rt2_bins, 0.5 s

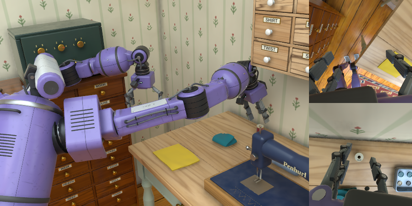R 601 -776 92, 22 -30 -93, -81 -59 0, 58. L 546 -270 137, 0 0 -100, 0 -100 0, 128. Camera -704 -678 714, 88 26 -39, 25 -97 -7

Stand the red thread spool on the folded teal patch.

0 132 122 97 128 128 128 139 128 128 128 128 128 128 0
